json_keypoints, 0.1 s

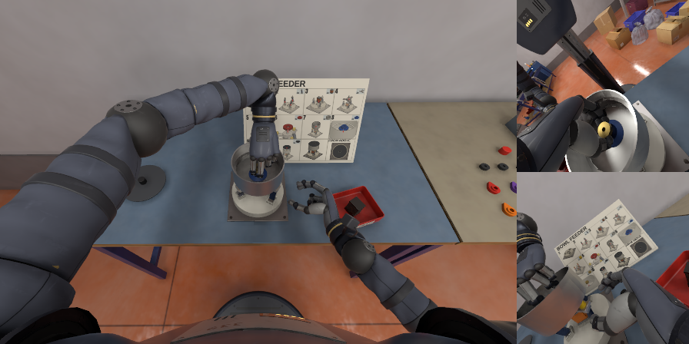R 434 -113 123, 47 82 -31, 87 -50 -1, 46, tips 15 17 124, 24 77 126, 6 77 125, -10 40 66, -21 39 59. L 501 1 166, 0 0 -100, 100 -2 0, 22, tips 15 -28 124, 24 -64 125, 7 -66 125, -10 -43 56, -22 -42 51. Base. Head 0 55. Camera 123 -1 680, 57 0 -82, 0 -100 0
{"right": {"points": [378.0, -212.0, 160.9, 405.9, -96.6, 123.5, 462.9, -129.4, 123.0], "thumb": [14.7, 16.6, 124.2], "index": [23.8, 77.3, 125.7], "middle": [6.4, 77.3, 125.2], "ring": [-9.7, 40.1, 66.0], "little": [-21.5, 38.8, 59.4]}, "left": {"points": [501.8, 1.0, 286.0, 522.2, 1.0, 165.9, 480.4, 1.6, 166.1], "thumb": [14.9, -28.3, 124.5], "index": [23.9, -64.5, 124.5], "middle": [6.7, -65.7, 125.1], "ring": [-10.0, -42.7, 55.9], "little": [-22.0, -42.0, 50.9]}, "base": [0.0, 0.0, 0.000], "head": [-0.001, 0.959]}

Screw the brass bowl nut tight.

{"right": {"points": [377.7, -211.5, 161.2, 405.8, -96.2, 123.8, 462.6, -128.9, 123.2], "thumb": [14.7, 16.7, 124.2], "middle": [6.5, 76.9, 125.2], "ring": [-9.8, 40.1, 65.2], "little": [-21.3, 38.7, 59.5]}, "left": {"points": [500.6, 1.2, 285.8, 522.3, 7.5, 165.8, 478.9, -4.9, 165.8], "thumb": [15.4, -26.3, 124.5], "index": [24.4, -67.1, 124.5], "middle": [6.7, -68.3, 125.2], "ring": [-10.3, -42.2, 56.0], "little": [-21.4, -41.6, 51.3]}, "base": [-0.1, 0.0, 0.000]}
